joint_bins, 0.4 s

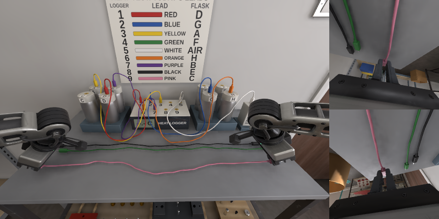R joints 104 63 -113 120 -107 105 -32, 374 -368 845, 0 -53 -85, 100 -5 3, 11. L joints 98 61 -110 115 -115 106 -38, 397 388 835, 2 60 -80, -100 0 -2, 11. Torso joints 297. Base. Head -3 31. Camera 130 -4 1193, 85 -4 -52, -4 -100 0

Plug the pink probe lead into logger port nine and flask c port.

160 119 155 128 182 129 161 0 146 137 156 113 165 121 127 0 127 128 128 128 128 128
